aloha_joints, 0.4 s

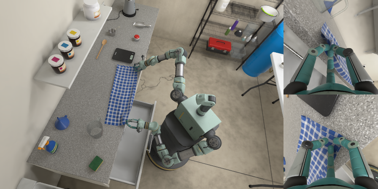R joints 57 136 -104 106 72 -10 -135, 91 -768 930, 46 -49 -74, -51 54 -67, 16, tips 0 -16 147, 14 8 146, -14 8 147. L joints 56 -6 -92 101 0 -74 -83, 454 -295 942, 70 -70 -14, 10 -10 99, 1, tips 0 7 148, 8 -6 148, -7 -5 149. Torso joints 334. Camera 765 154 2348, -34 -38 -86, -84 53 10
[0.970, -0.110, -1.607, 1.762, 0.003, -1.288, -1.441, 0.01, 0.000, 0.007, 0.148, 0.008, -0.006, 0.148, -0.007, -0.005, 0.149, 0.992, 2.372, -1.816, 1.853, 1.257, -0.175, -2.358, 0.11, 0.000, -0.016, 0.147, 0.014, 0.008, 0.146, -0.014, 0.008, 0.147, 0.334]

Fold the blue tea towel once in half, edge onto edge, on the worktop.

[1.012, -0.130, -1.581, 1.772, 0.094, -1.324, -1.463, 0.33, 0.000, -0.026, 0.125, -0.029, 0.017, 0.113, 0.030, 0.017, 0.112, 0.991, 2.372, -1.816, 1.852, 1.258, -0.174, -2.358, 0.12, 0.000, -0.016, 0.147, 0.014, 0.009, 0.147, -0.014, 0.009, 0.147, 0.334]
